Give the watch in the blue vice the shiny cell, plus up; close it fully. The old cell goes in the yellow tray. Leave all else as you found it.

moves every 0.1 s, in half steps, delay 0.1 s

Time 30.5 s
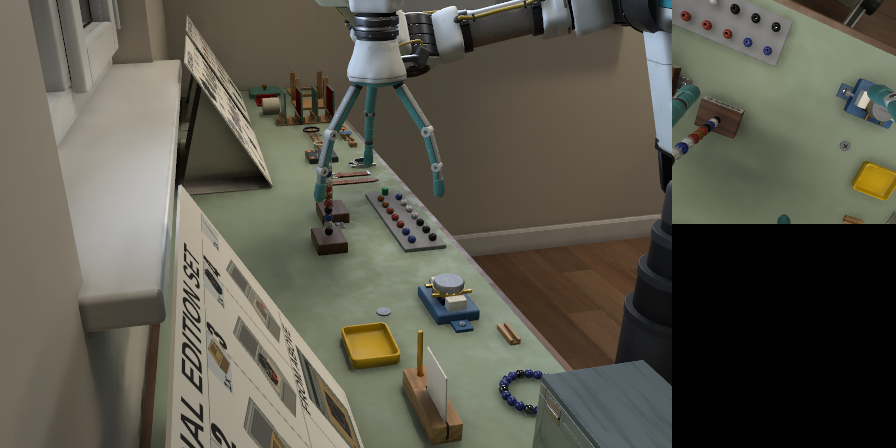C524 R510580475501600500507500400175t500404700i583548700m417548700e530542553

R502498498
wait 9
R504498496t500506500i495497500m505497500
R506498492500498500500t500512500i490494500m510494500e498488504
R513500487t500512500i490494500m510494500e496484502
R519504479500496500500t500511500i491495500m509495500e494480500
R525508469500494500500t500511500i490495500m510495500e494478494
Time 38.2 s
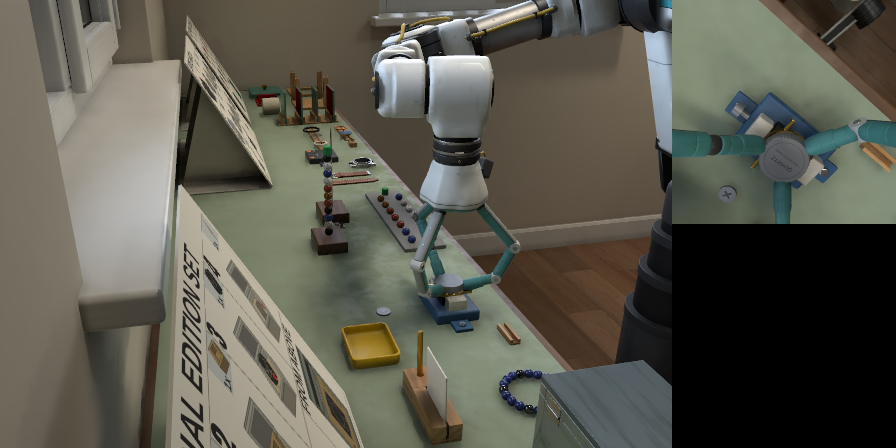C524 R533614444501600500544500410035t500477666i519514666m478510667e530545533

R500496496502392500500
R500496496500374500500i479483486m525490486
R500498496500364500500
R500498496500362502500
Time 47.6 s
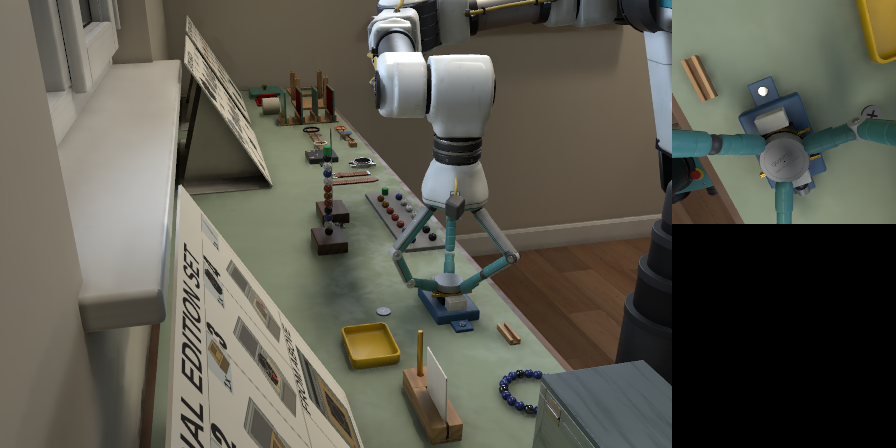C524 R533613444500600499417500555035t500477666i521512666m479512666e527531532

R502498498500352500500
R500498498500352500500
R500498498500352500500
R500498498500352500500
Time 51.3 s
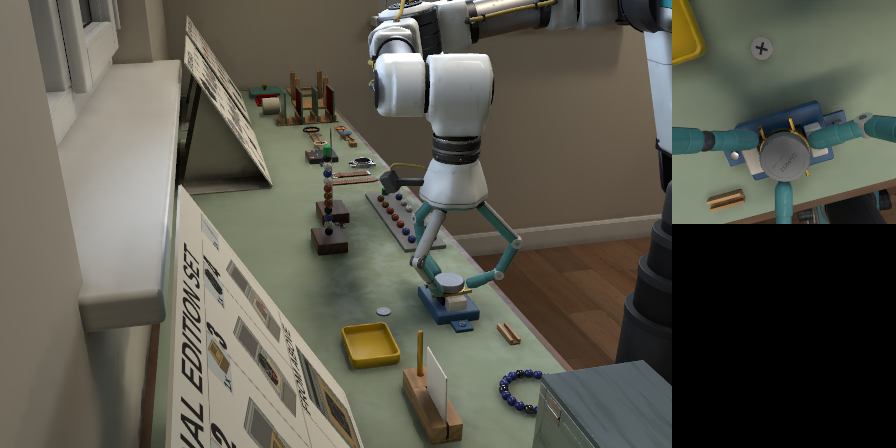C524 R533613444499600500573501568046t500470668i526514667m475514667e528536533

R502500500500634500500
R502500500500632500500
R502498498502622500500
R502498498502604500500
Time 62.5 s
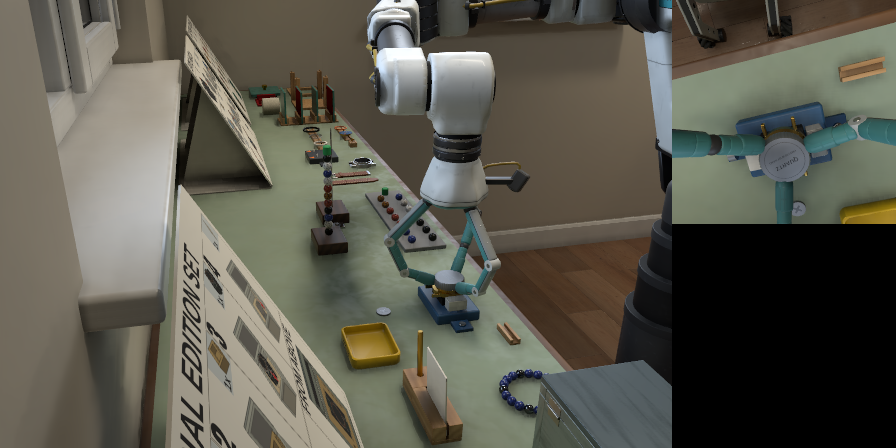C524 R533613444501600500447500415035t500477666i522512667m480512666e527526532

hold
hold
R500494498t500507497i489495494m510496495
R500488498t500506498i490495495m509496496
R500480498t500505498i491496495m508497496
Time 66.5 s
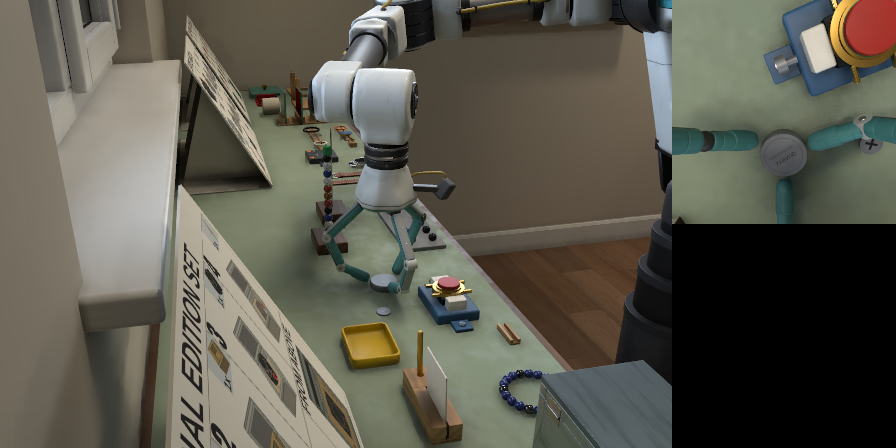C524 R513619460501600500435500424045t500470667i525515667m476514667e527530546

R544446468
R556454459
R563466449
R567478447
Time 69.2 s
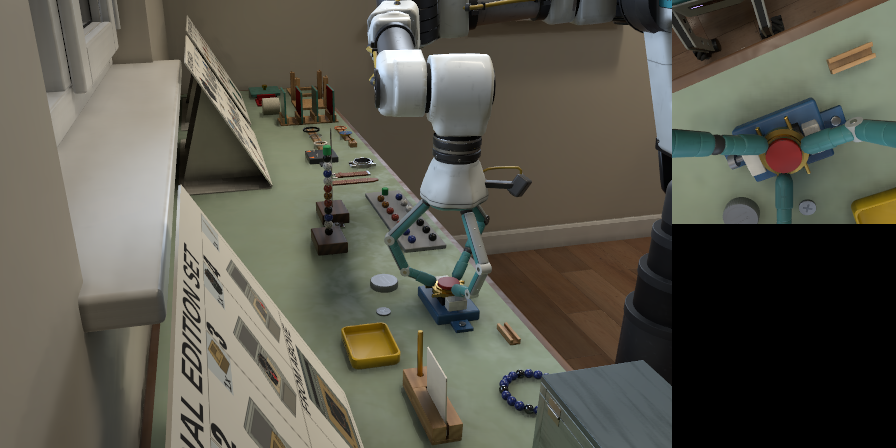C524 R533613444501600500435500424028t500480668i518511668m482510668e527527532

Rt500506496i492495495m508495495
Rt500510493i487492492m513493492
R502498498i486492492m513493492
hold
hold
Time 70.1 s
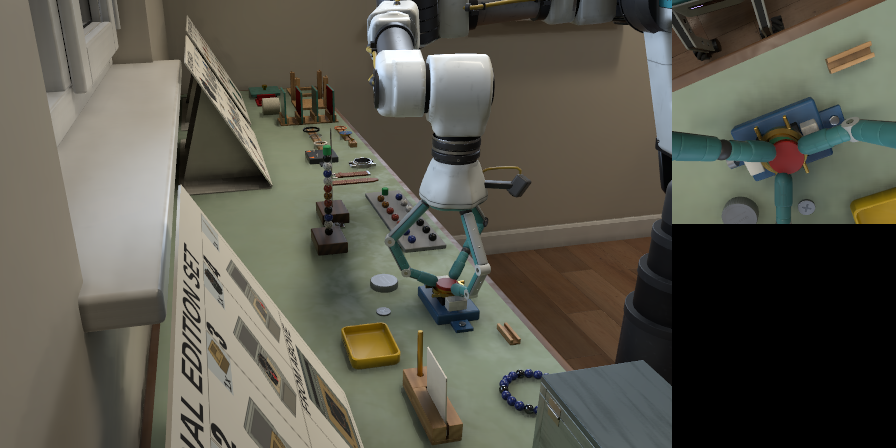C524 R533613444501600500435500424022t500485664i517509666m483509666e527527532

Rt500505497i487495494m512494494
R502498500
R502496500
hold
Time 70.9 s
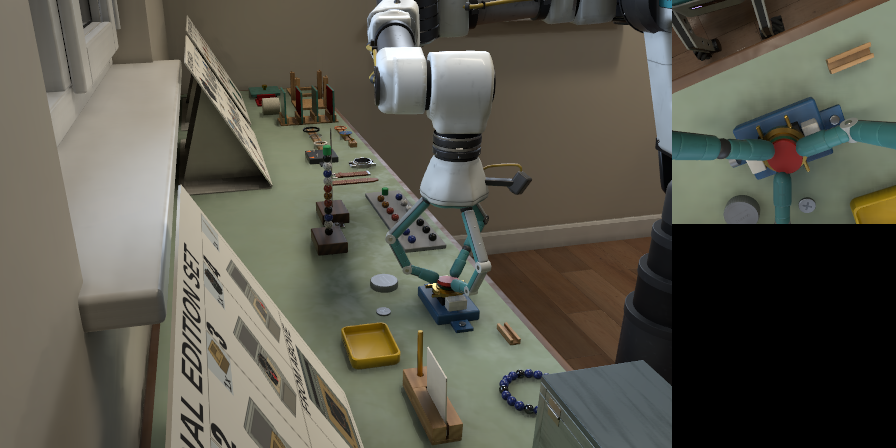C524 R533612444501600500435500424022t500485664i516509665m483508666e527527532

R500482500
R500484510
R499486522
R498490544500498500500
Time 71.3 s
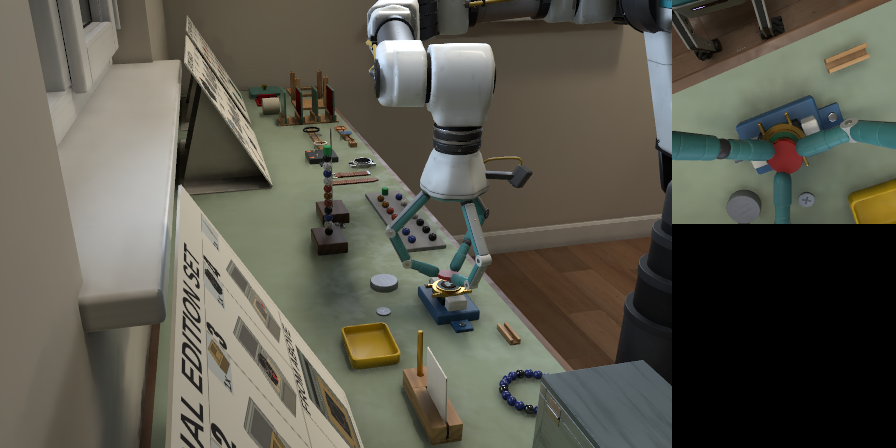C524 R533610445501600500435500424022t500485664i516509665m483508666e526525534

R497494564500496500500t500507496i489496496m512496495
R496500584500496500500
R496508594500494498500
R498522594
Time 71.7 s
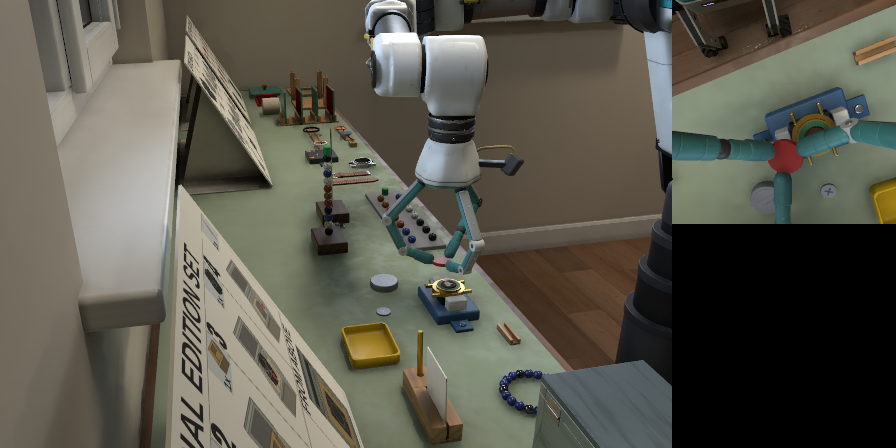C524 R532609453500600499436500423022t500485664i516509666m483509666e526525542

R498536588502496500500
R499548570502496500500
R500554550
R501548528
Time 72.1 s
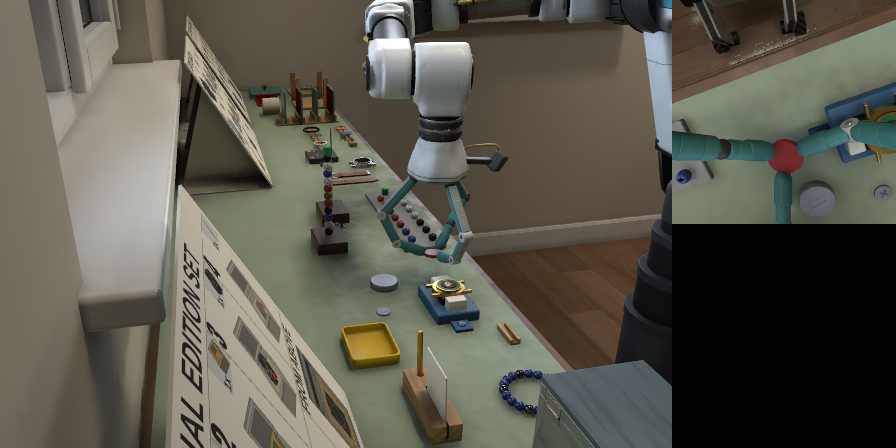C524 R532614468501600499438500421022t500485664i516509666m483509667e528527556

R501538512
R500524504
R500514500
hold
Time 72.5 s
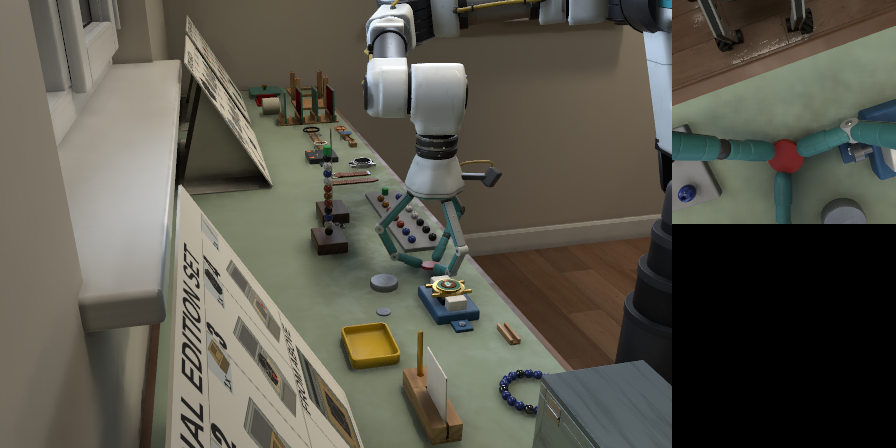C524 R531621472501600500439501421022t500485664i516509666m483509667e529530559

hold
hold
R502500498t500505497i492496497m510496495
Rt500502499i497499499m503499499
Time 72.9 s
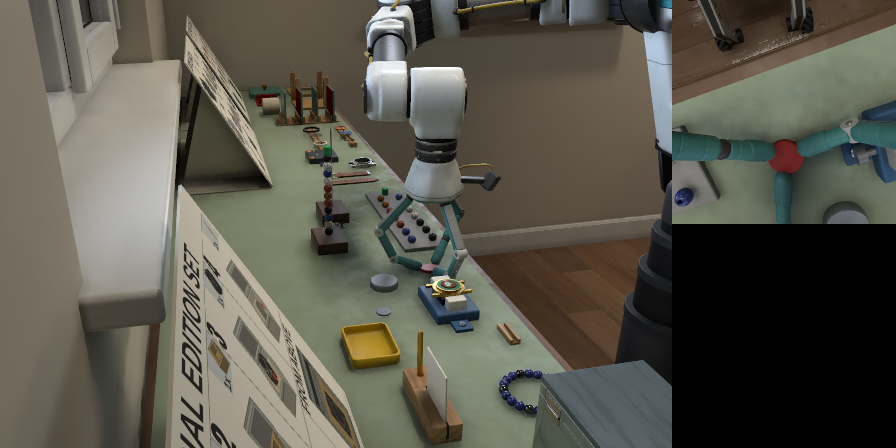C524 R531622472501600500439501421022t500485663i516509666m483509667e529531559

Rt500499500i500500501m499500500
Rt500498500i501501500m499501500
Rt500497500i501501499m498501500
Rt500497500i502501499m498501500
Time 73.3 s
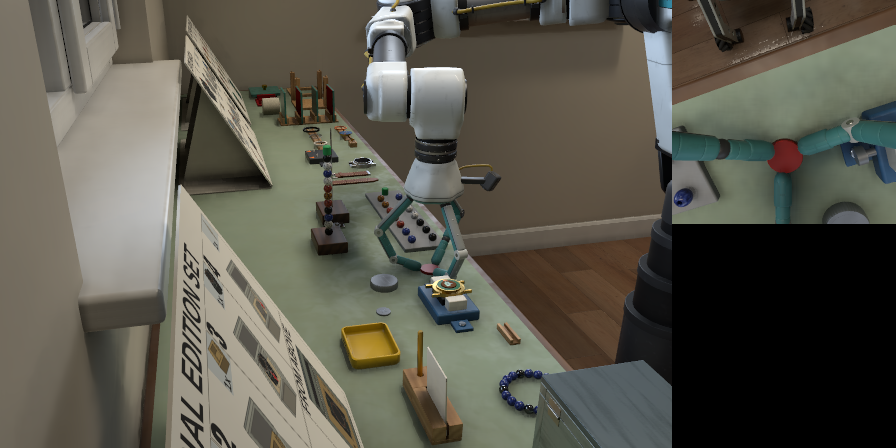C524 R531622472501600500439501421025t500484663i518510667m482509667e529531559

R502498498t500497501i502501500m498502500
Rm498501500
R502496498
R502490498
R500480496t500499500
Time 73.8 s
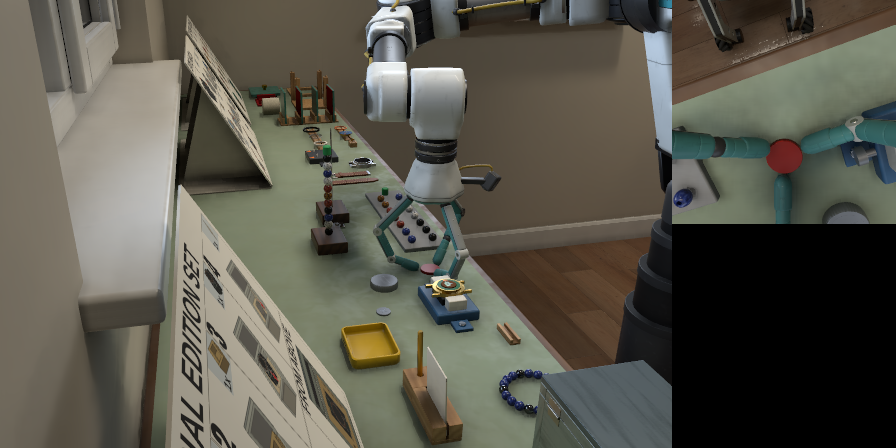C524 R531622472501600500439501421031t500480664i520511666m479511667e529531559

R501466488t500497502i501501501m500501501
R501452474502500500500t500496503
R504442450e488468453
R507440430502500498500e487468431
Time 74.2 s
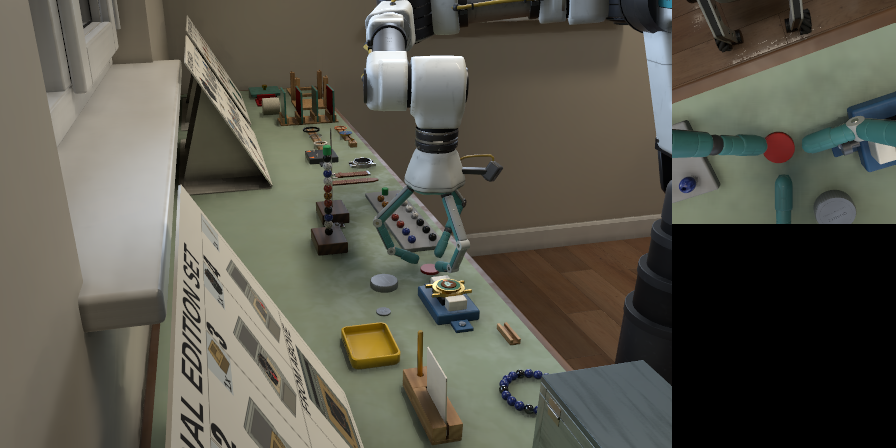C524 R531615469501600500439501421035t500477667i521512667m479512668e528527555

R512446412502500498500
R513456402502500498500t500499500
R511470402502500498500
R508484408502500498500
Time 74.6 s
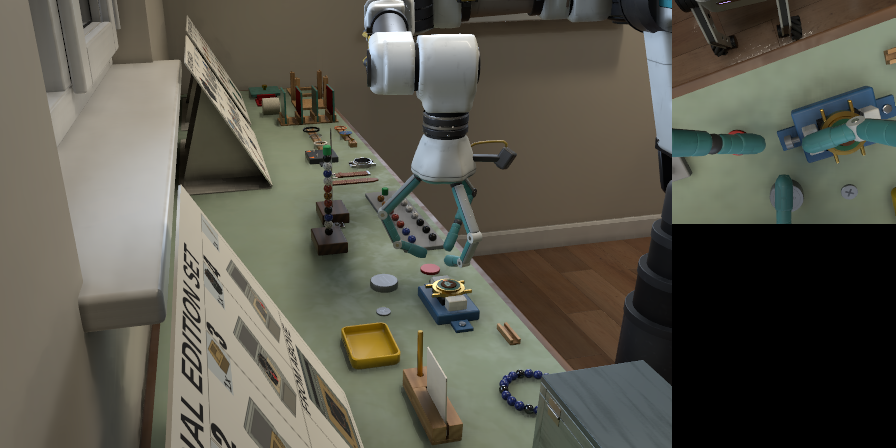C524 R533608456502600501439503421035t500476667i521512667m479512668e526524545

R505492428
R507498446
R506498468500500500500
hold
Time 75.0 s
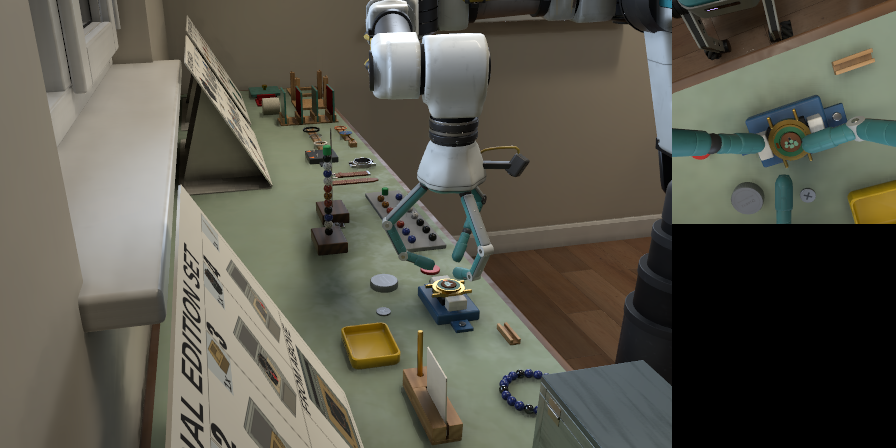C524 R534607444503600503439504421035t500476667i521512667m479512668e527524531

hold
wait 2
Rt500505500i496498500m505497499
R500500500
R500504500i496498500m505497500
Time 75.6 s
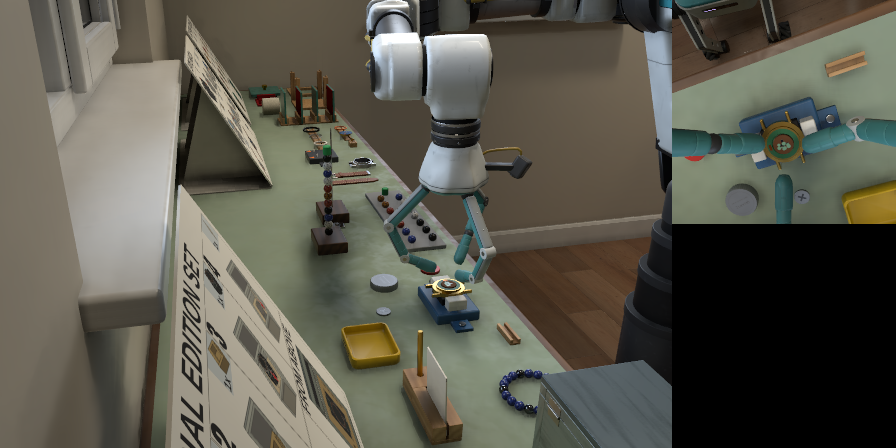C524 R534607444503600502439504421030t500478667i519511667m482511667e527524530

R500508500t500505500i496498500m503498500
R500512500t500503499i497498499m503498499
R500512500t500501500i499499500m501499500
R502512500t500502499i498498499m503499499
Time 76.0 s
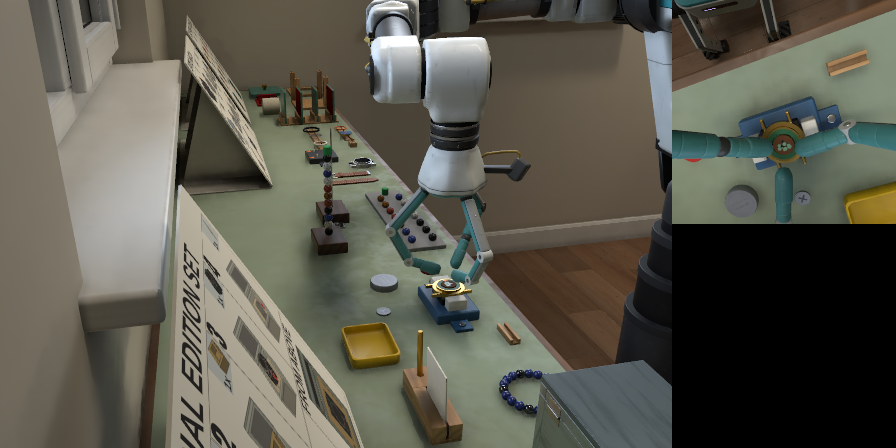C524 R533609444503600502439504421020t500484667i514508667m486508667e527525530

R502512498t500506498i493496497m507496497
R502514498t500501500i499499500m501500500
R502514498t500498502i502501502m497501502
R502514500t500497502
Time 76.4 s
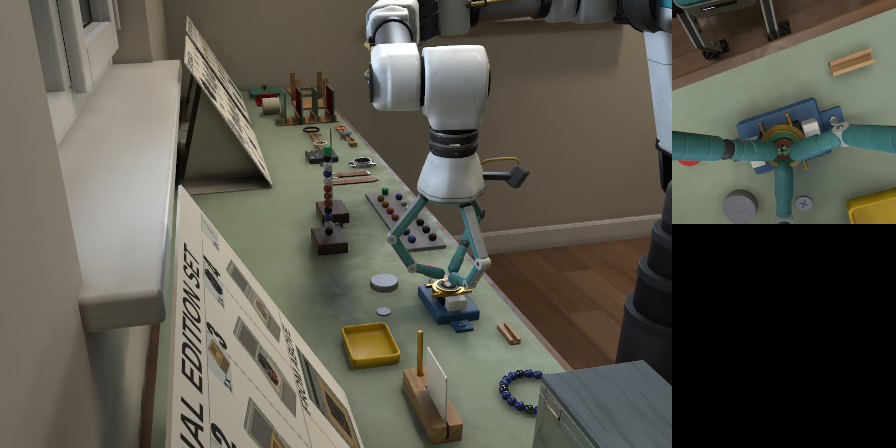C524 R533611444503600502439504421013t500486666i511506666m490506666e527526530

R502512500m498501501
R502510500
hold
hold
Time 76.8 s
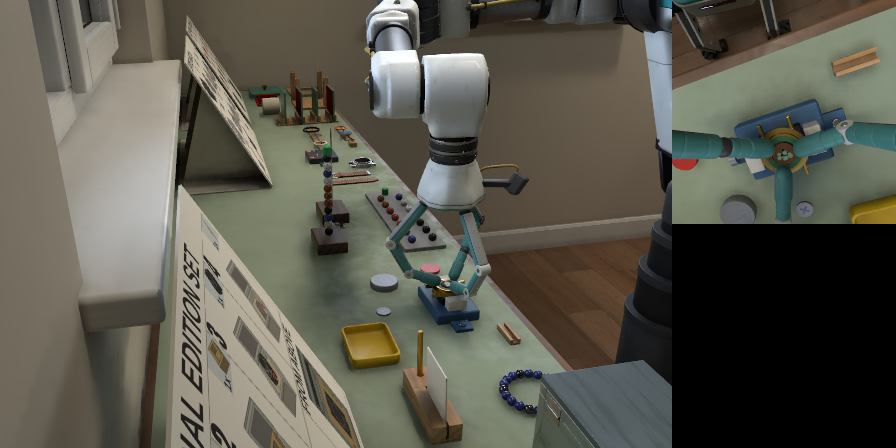C524 R533613444503600502439504421018t500484667i514508667m486507667e527527530

R502498498
hold
Ri500501500m499501500
Rt500499501m500501500
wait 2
Rt500505500i496497500m504497500
hold
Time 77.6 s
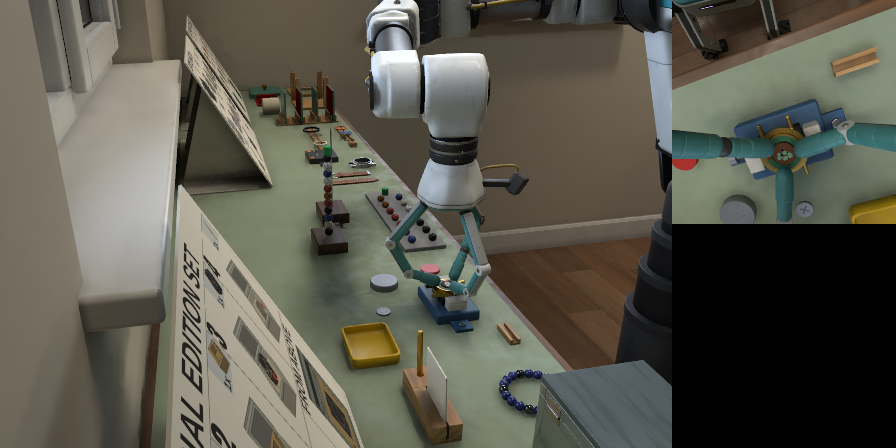C524 R533613444503600502439504421018t500485668i513508667m487508667e527527530

Rt500505500i496497500m504497500
Rt500501499i498499498m502499498
Rt500504497i494496496m506497496
Rt500507495i491494494m510495494
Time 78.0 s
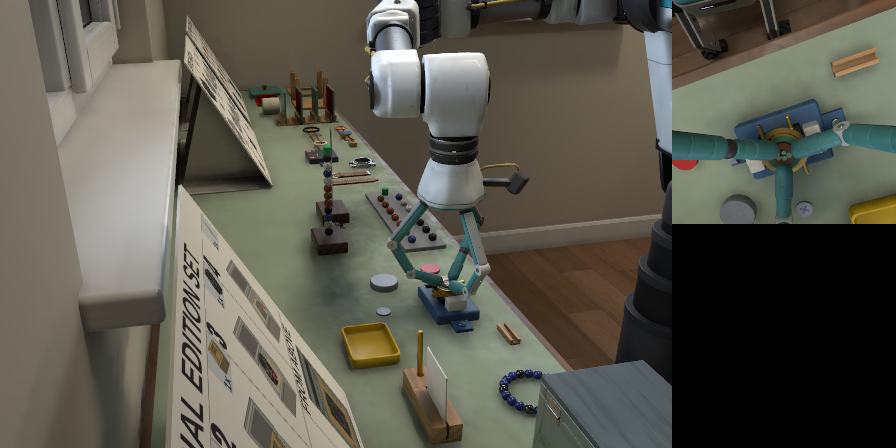C524 R533613444503600502439504421013t500488667i512507668m488507668e527527530

Ri491495494
Rm509495495
hold
hold
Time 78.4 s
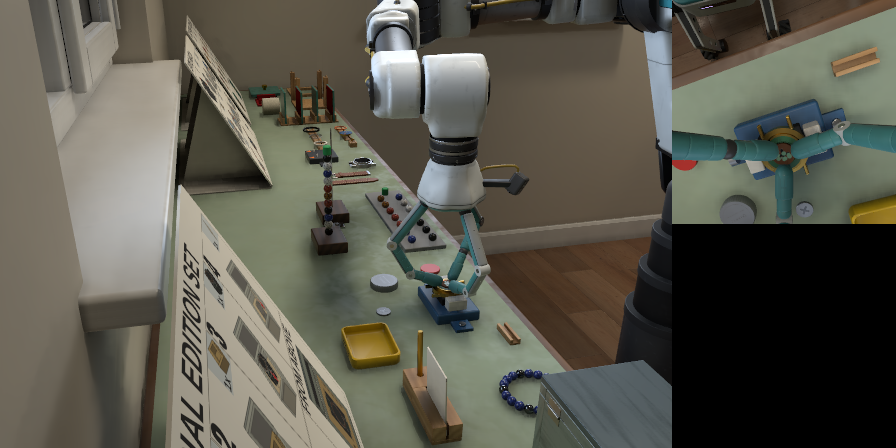C524 R533613444503600502439504421013t500488667i512507667m488507667e527527530

R502494498
R502490498
R502484498
R498480496
R490480490502504500500
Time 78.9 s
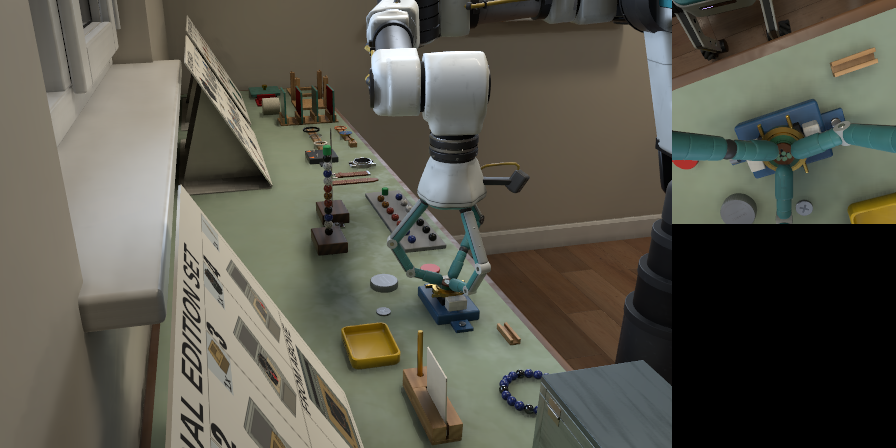C524 R534611444503600502439504421013t500488667i512507667m488507667e527526530

R483484481502506500500
R469490469500510500500
R458494460500514500500
R444496449500518500500
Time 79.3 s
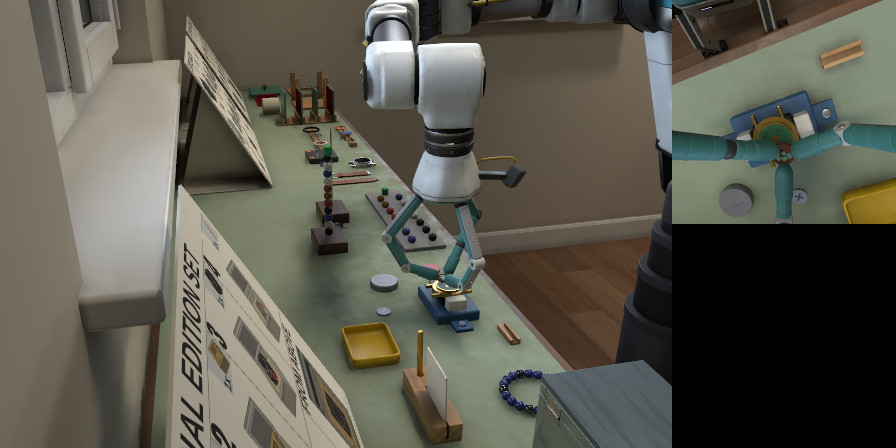C524 R531609442503600503437504422013t500488667i512507667m488507667e527525528

R439498441500520502500
R435498437500520502500
R435498437500520502500
R435498437500520502500
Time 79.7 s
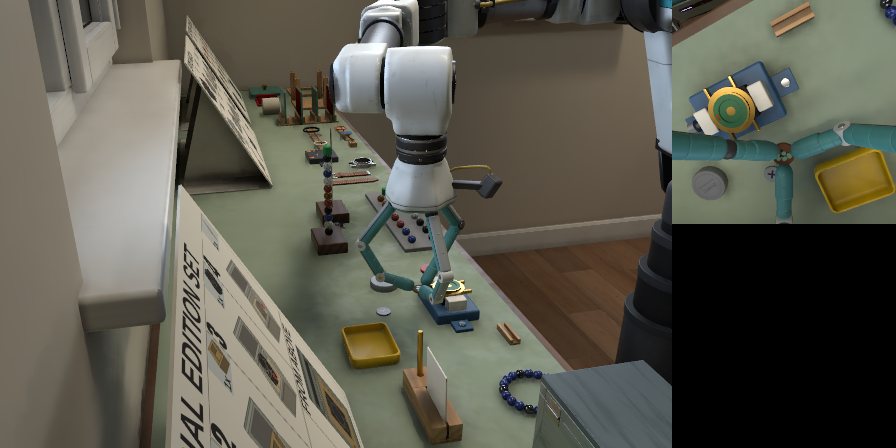C524 R520609432504600503428505430013t500488667i512507667m488507667e529526516

R437500439498520502500
R445504445498518502500
R454510454498516502500
R466520466500512502500
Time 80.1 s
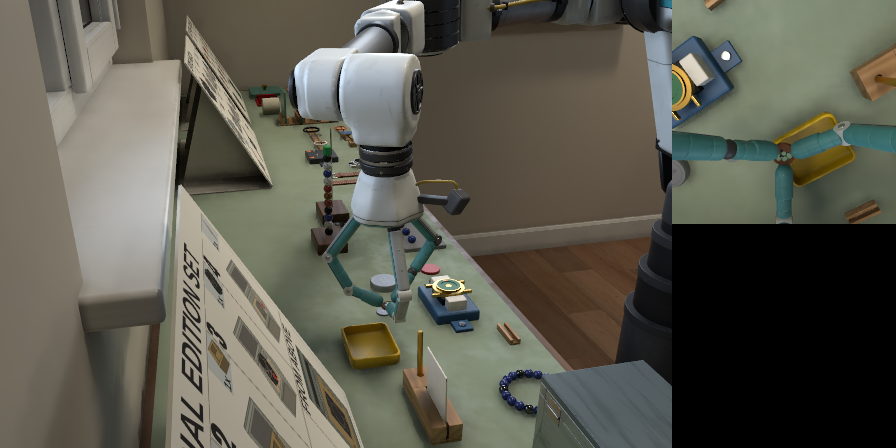C524 R510609422504600502421505439013t500488667i512507667m488507667e533527505

R477528477
R489530485500504502500
R496526494
R500518498
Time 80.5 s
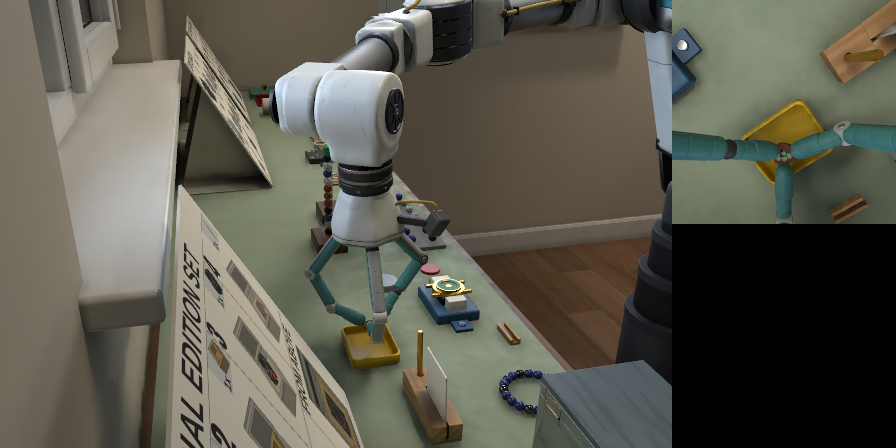C524 R506614418504600502419505442013t500488667i512507667m488507667e535529500

hold
hold
hold
hold
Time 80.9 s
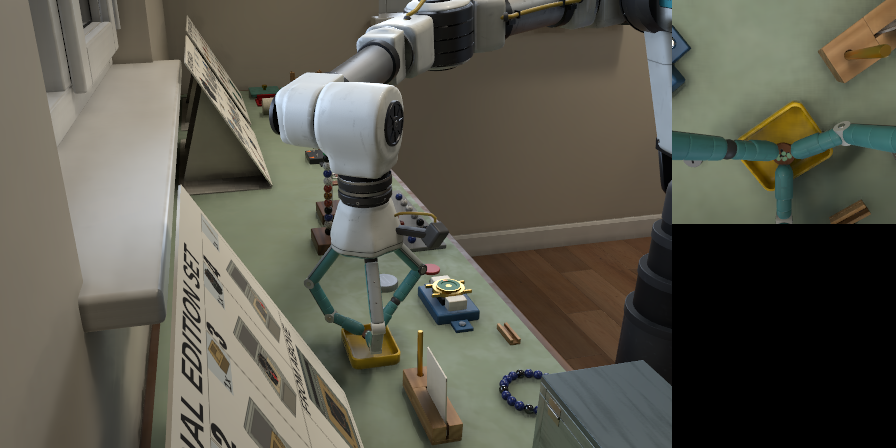C524 R506616418504600502418504442013t500488667i512507667m488507667e535530500

R502500500
R502502500
R502506500
R502510500
R502510500
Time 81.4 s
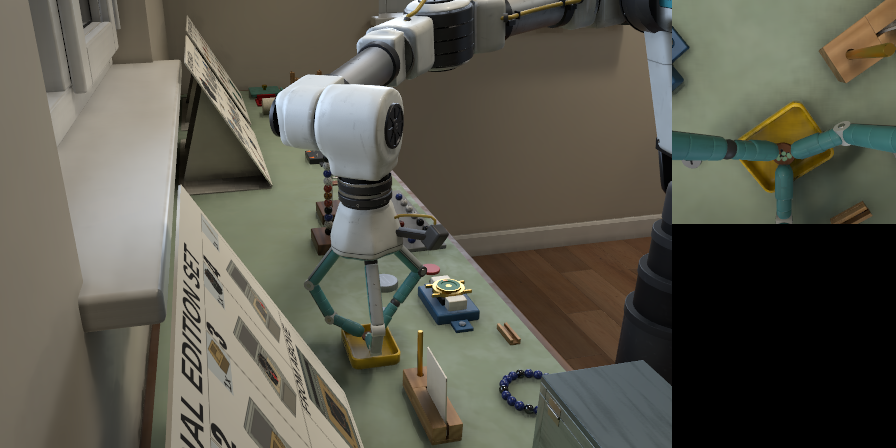C524 R506617418504600502418504442013t500488667i512507667m488507667e535530500

R502508498
R502504498
hold
hold
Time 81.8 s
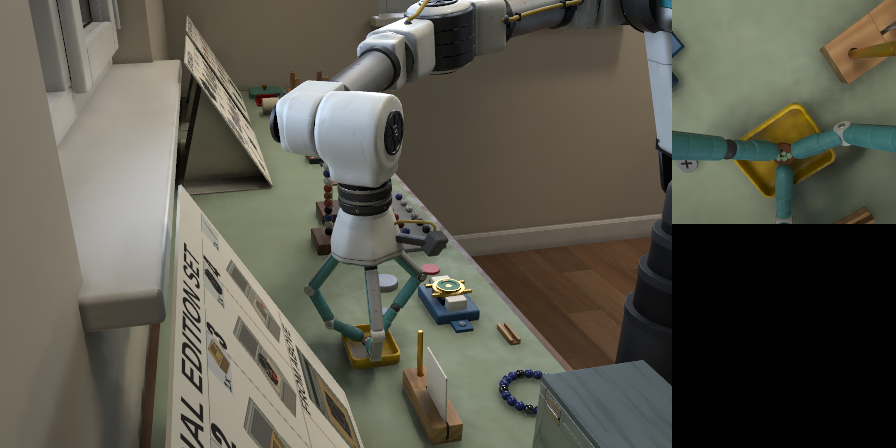C524 R506618418504600502418504442013t500488667i512507667m488507667e536531499

hold
Rt500503498i495497497m505497497
Rt500500501i499500500m501500500
Rt500499500i501501500m499501500
Rt500498500i502501500m498501500
Rt500497499i503501500m497501500
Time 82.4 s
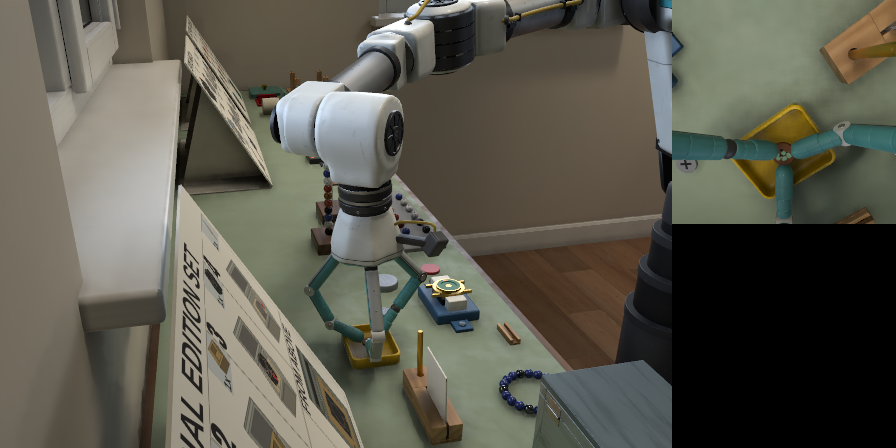C524 R506618418504600502418504442014t500488667i512507667m488507667e536531499

Rt500494500i504502500m496502500
hold
hold
Rt500499501i501501500m499501500
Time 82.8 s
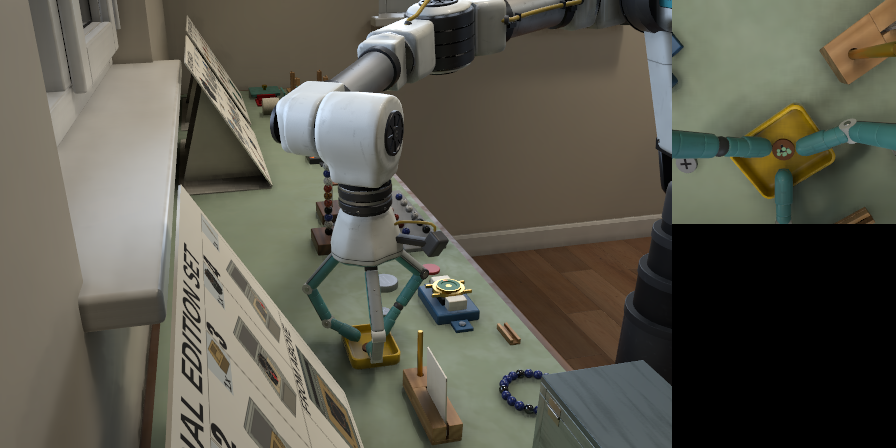C524 R506618418504600502418504442025t500481667i516509667m484509667e536531499

hold
R502496500
R502492498
R502486498
R502482498
R502480502500502500500
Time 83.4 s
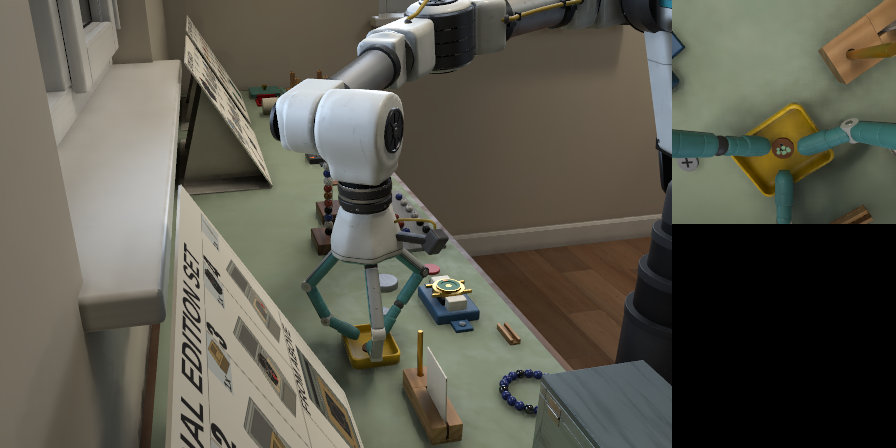C524 R506617418504600502418504442026t500481668i517510667m483510667e536531499

R504484506500506500500
R505490518500522500500
R510496537500544500500
R515498557500572500500
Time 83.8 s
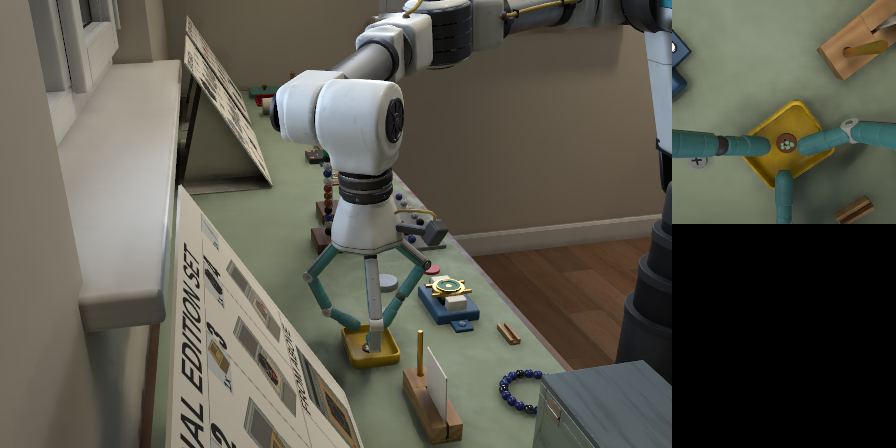C524 R506615420504600501413504451026t500481668i517510667m483510667e534530503

R521498573500594500500
R522498581500608500500
R524500583500612498500
R521504573500602498500
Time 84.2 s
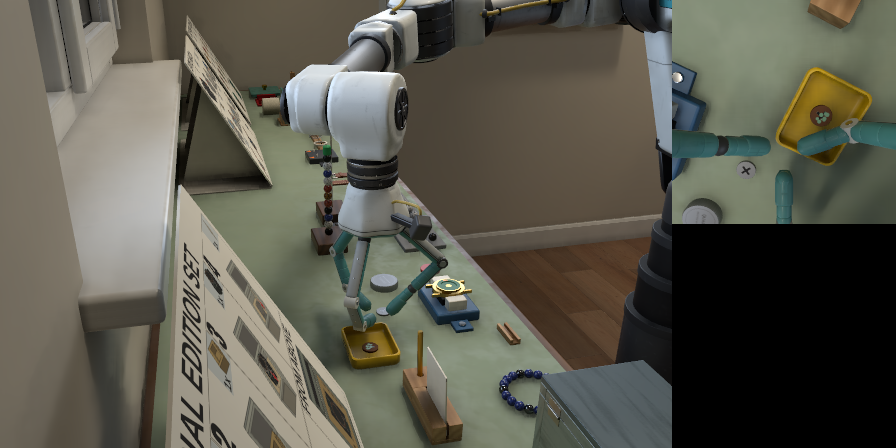C524 R509615432503600499400503504026t500481668i517510667m483510667e529530518

R519512559500582498500
R514518539500556498500
R509518520
R504514508502514500500
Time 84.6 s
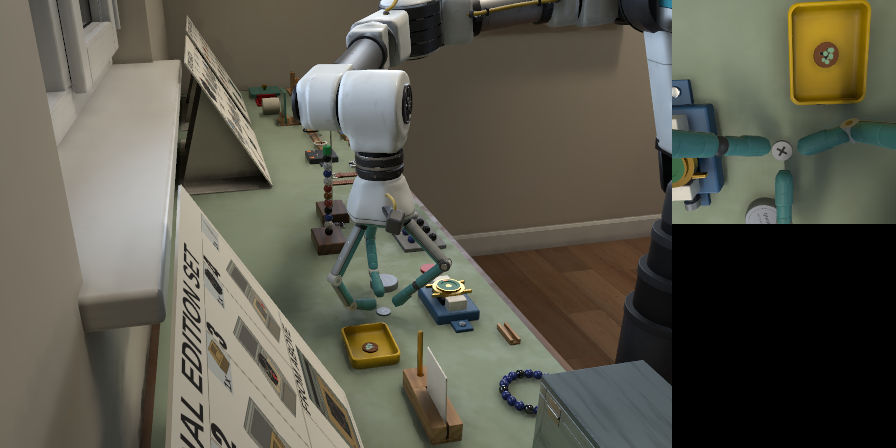C524 R511618440503600497409504540026t500481668i517510667m483510667e528531528

R502508502
hold
R502500500500500500500
hold
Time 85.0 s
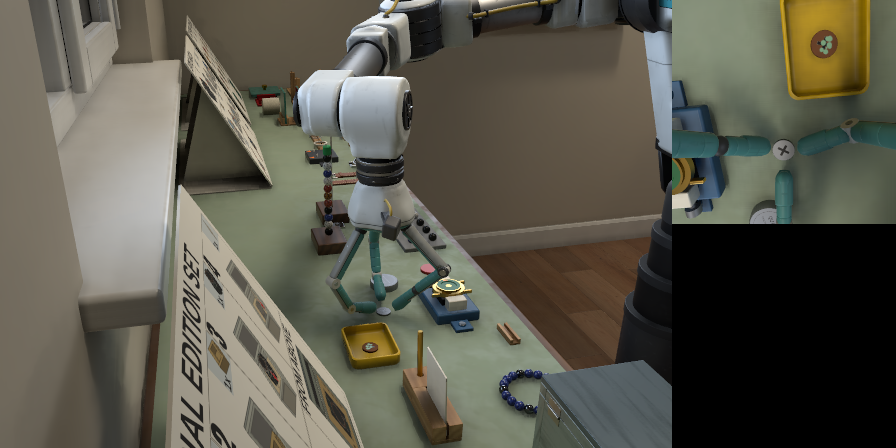C524 R511619441503600498409504542026t500481668i517510667m483510667e528531528

hold
hold
R502502498
R500506500
R500510500
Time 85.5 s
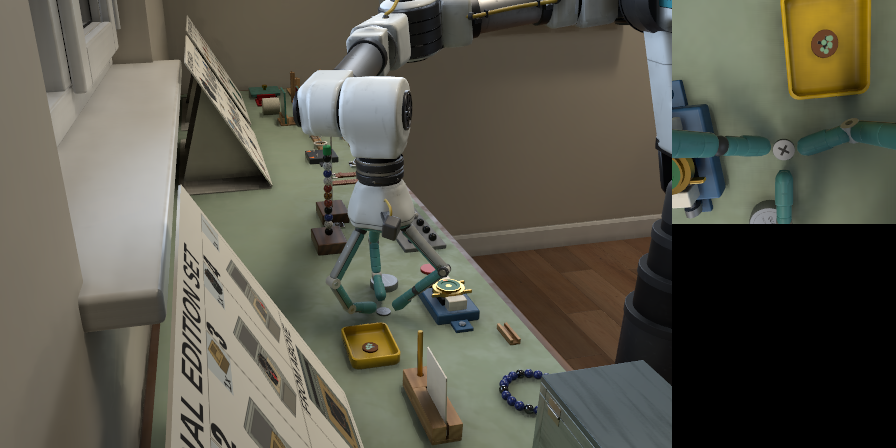C524 R511619441503600497409504542026t500481668i517510667m483510667e528532528

R500512500
R502512500
R502512498
R504510498
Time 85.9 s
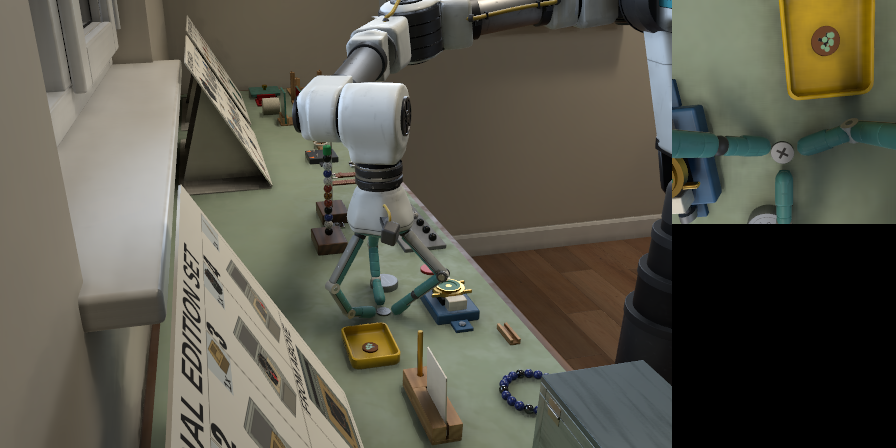C524 R511621441503600497409504542026t500481668i517510667m483510667e528533528

hold
R502498498
hold
hold
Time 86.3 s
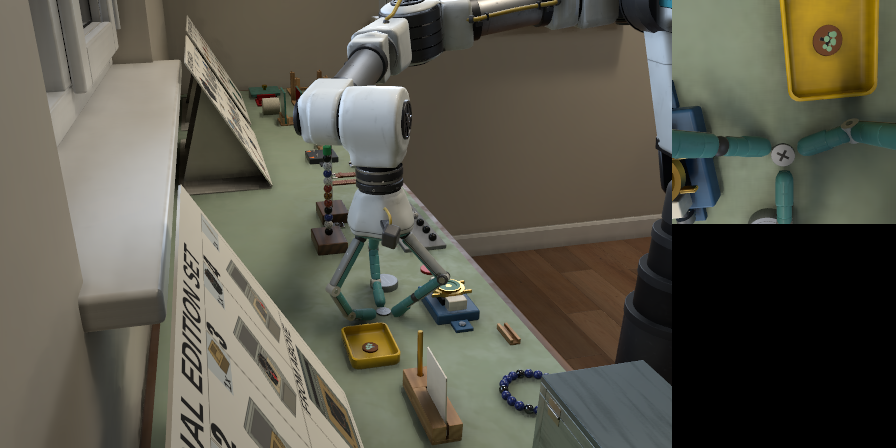C524 R511622441504600497409504542026t500481667i517510667m483510667e528533528

Rt500499500
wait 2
Rt500504500i496498500m504498500
Rt500505500
Rt500505500i496497500m504497500
Rt500505500i496497500m504497500
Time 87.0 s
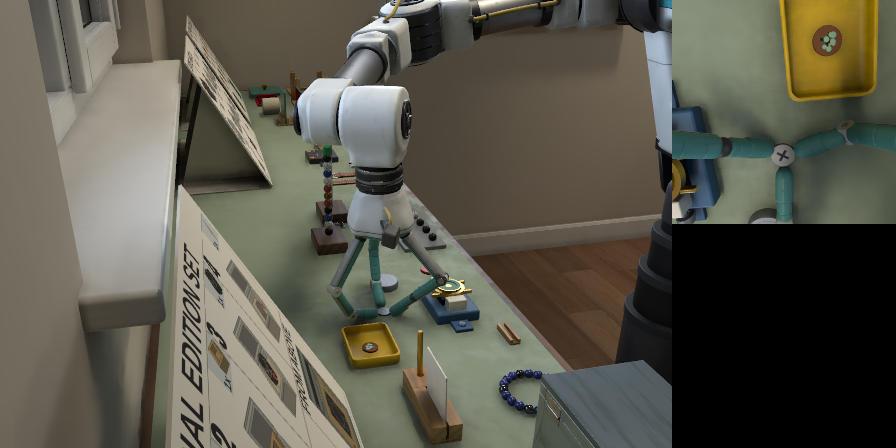C524 R511622441503600497409504542018t500485667i513508667m487508667e528533528

Rt500504500i496497500m504497500
Rt500502498i497499498m503498498
Rt500502498i496498497m504498497
hold
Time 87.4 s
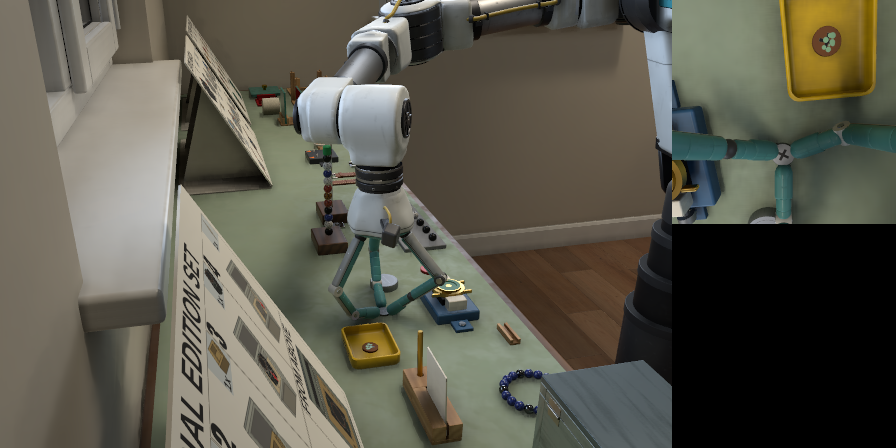C524 R511622441503600497409504542013t500488666i512506667m488506667e528533528

Rm505498497
R502492500t500503498i495497497
R502484500t500504498i494497497m506497497
R506470500t500505497i493497496m507496496
R514458501i492496496m508496496
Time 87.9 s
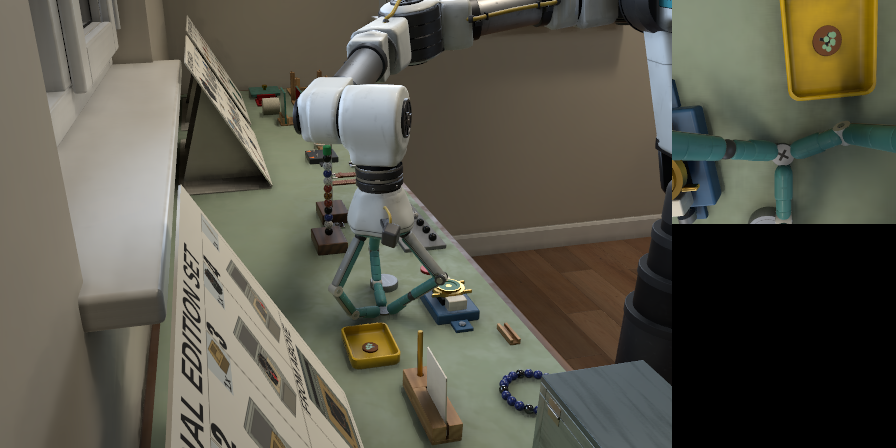C524 R511620441503600497409504542013t500488666i512506667m488506667e528532528

R526450503m508496495
R538446504t500506497
R552454504
R562462505
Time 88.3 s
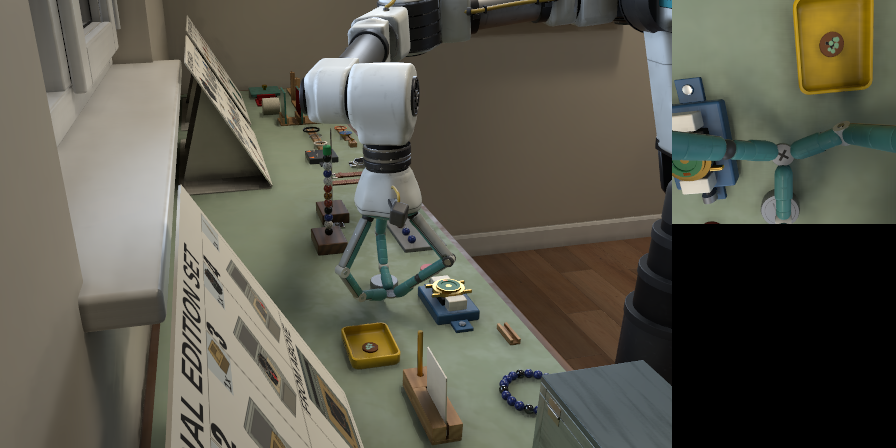C524 R515613441503600497409504542013t500488666i512506667m488507667e527528531

R568476505
R568486507
R564494507
R558500507
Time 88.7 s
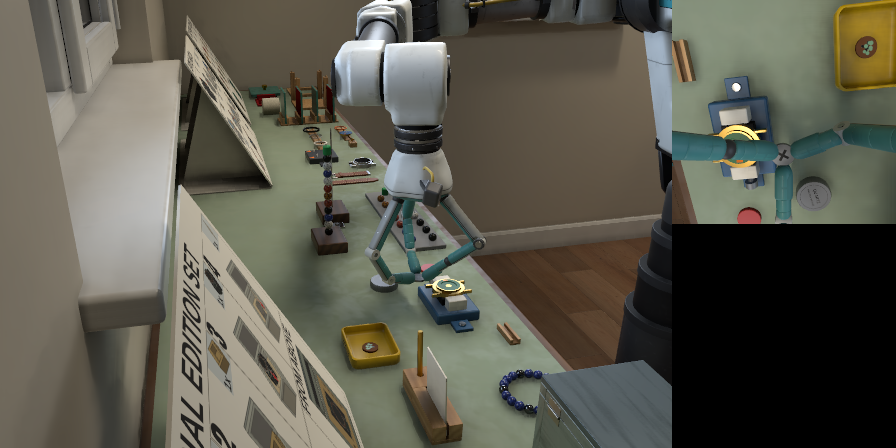C524 R524609442503600497409504542013t500488666i512506667m488507667e527526532

R546504504
R536510502
R522512501
R512512501
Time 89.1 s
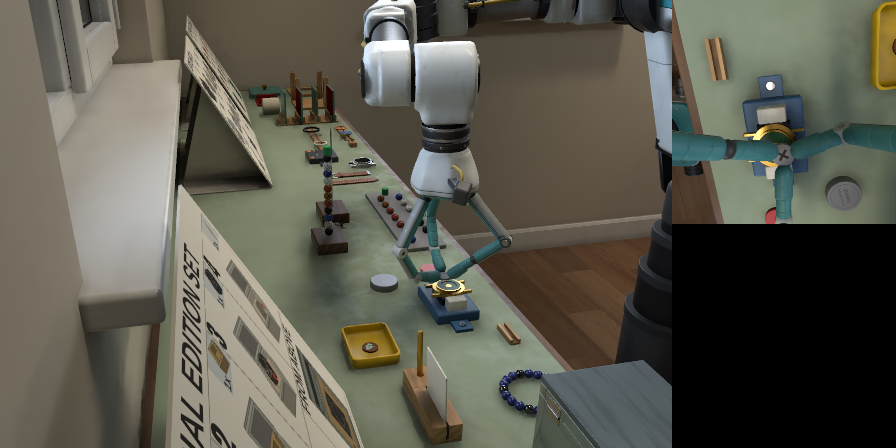C524 R532610444503600497409504542013t500488666i512506667m488507667e527527533

R506508498
hold
hold
hold
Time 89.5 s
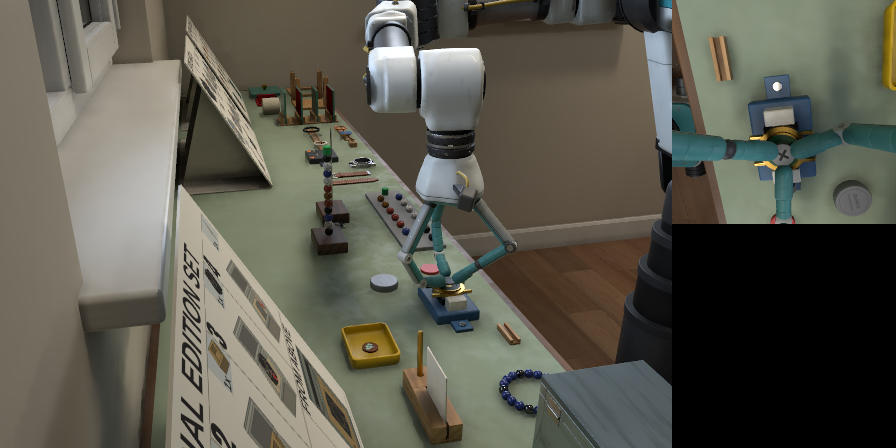C524 R533612444503600497409504542013t500488666i512506667m488507667e527528533

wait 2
R502500500
R502502500
R502506500
R502506500
R502506500
